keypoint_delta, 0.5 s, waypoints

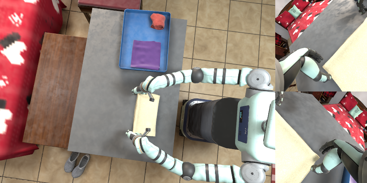R 17 1171 127, 24 96 -11, -97 25 3, 49, tips 13 9 104, 18 70 105, 3 71 105. L -17 1171 -119, 26 96 4, 94 -25 -24, 50, tips 13 -8 105, 18 -70 106, 3 -70 106. Base. Camera 2034, 0 99 12, 100 0 0

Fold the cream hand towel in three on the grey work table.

R492539493503499501494501501t500500500i500500500m500500500 L491537510500499503509500498t500500500i500500500m500501500 B499500500
